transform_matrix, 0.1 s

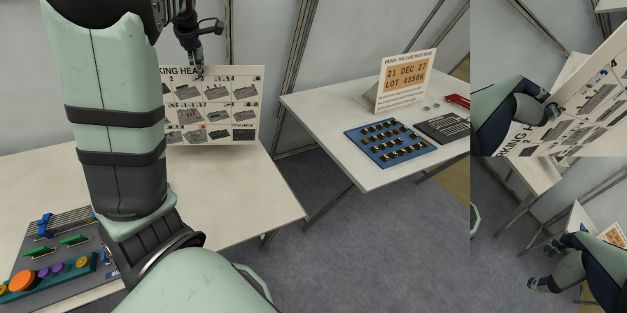R 322 -484 183, 0 0 -100, 57 82 0, 51, tips 12 8 104, 20 71 105, 5 71 105, -8 34 56. L 465 497 386, -14 -13 -98, -69 -70 19, 0, tips 12 -32 104, 19 -41 105, 5 -42 104, -9 -36 47. Base. Head 40 52. Camera 111 48 654, 47 40 -78, 64 -76 0
right matrix: -0.818 0.575 0.003 0.322 0.575 0.818 0.001 -0.484 -0.002 0.002 -1.000 0.183; gripper: 0.051; thumb: 0.012 0.008 0.104; index: 0.020 0.071 0.105; middle: 0.005 0.071 0.105; ring: -0.008 0.034 0.056
left matrix: 0.709 -0.692 -0.136 0.465 -0.705 -0.696 -0.135 0.497 -0.001 0.191 -0.982 0.386; gripper: 0.000; thumb: 0.012 -0.032 0.104; index: 0.019 -0.041 0.105; middle: 0.005 -0.042 0.104; ring: -0.009 -0.036 0.047
base: 0.000 0.000 0.000
head: 0.700 0.901

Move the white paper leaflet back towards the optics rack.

right matrix: -0.818 0.575 0.002 0.322 0.575 0.818 0.002 -0.484 -0.001 0.002 -1.000 0.183; thumb: 0.012 0.007 0.105
left matrix: 0.709 -0.692 -0.137 0.465 -0.706 -0.695 -0.136 0.497 -0.001 0.193 -0.981 0.394; thumb: 0.017 -0.061 0.088; index: 0.015 -0.025 0.096; middle: 0.004 -0.029 0.096; ring: -0.009 -0.036 0.048
